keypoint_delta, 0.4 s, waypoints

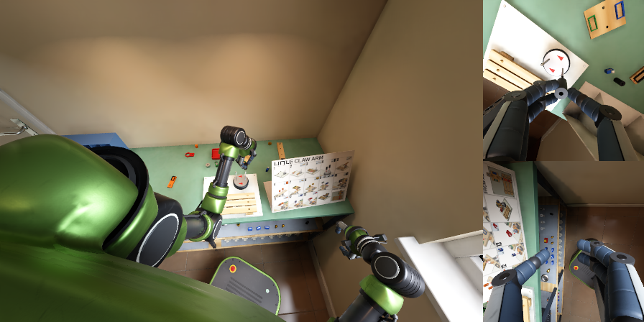R 385 673 139, 13 97 22, 21 19 -96, 41, tips 0 -30 145, 12 28 147, -12 29 147. L 24 651 486, -1 100 -1, 83 1 56, 12, tips 0 14 145, 12 -15 146, -12 -15 146. Base. Camera 1655, 0 79 61, 100 0 0

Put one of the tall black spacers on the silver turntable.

R500500500499499504501501496t500501500i500500500m500501500 L499510501491501492510501505t500496499i500505498m500504499 B500500500
